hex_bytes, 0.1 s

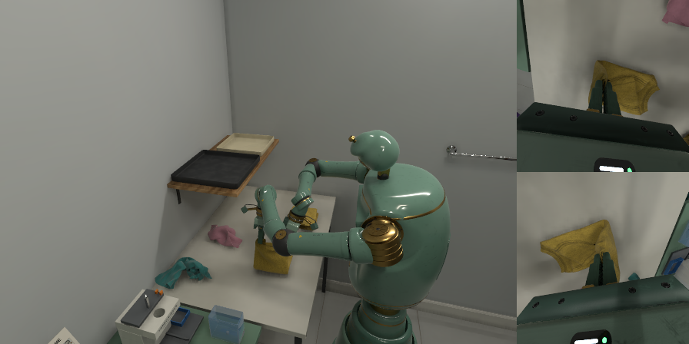R 92 875 1102, -31 94 -12, -28 -21 -94, 4. L -18 871 1128, -13 97 -18, 29 21 93, 5. Base. Camera 1010, -1 43 90, 100 3 0

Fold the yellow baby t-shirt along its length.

80C83D80A7E98077EEFFF7F97B880C8027FE7E8F1780A7EF7E9
